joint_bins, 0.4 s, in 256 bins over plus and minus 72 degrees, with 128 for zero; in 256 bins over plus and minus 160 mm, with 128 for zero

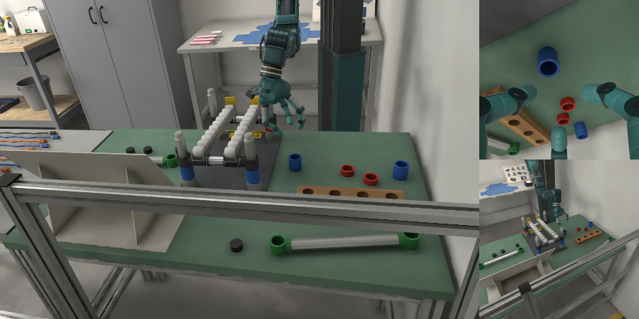R joints -69 29 84 -14 -89 -122, 232 473 146, -31 15 -94, -93 -25 27, 54, tips 0 -35 153, 30 18 153, -30 17 153. Torso joints 811. Base. Camera 482 1404 664, -8 -84 -54, -98 17 -11

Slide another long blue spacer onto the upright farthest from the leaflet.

117 127 117 119 157 94 92 128 128 128 128 128 128 128 128 128 128 128 128 128
